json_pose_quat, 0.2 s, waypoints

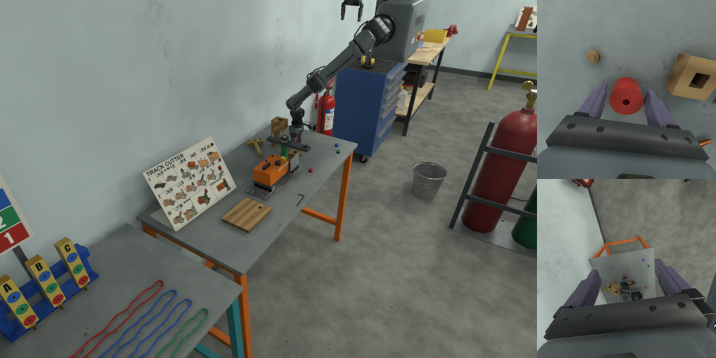R 341 -218 696, 0 0 -100, -100 0 0, 94. L 438 229 31, 0 0 -100, 0 100 0, 65. Base. Camera -467 1916 1079, 45 -68 -57, -84 -55 -1
{"right": {"position": [0.341, -0.218, 0.696], "rotation": [0.001, -0.707, 0.708, -0.001], "gripper": 0.094}, "left": {"position": [0.438, 0.229, 0.031], "rotation": [0.001, -0.002, 1.000, -0.002], "gripper": 0.065}, "base": [0.000, 0.000, 0.000]}

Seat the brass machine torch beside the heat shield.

{"left": {"rotation": [-0.001, -0.003, 1.000, 0.001], "gripper": 0.025}}
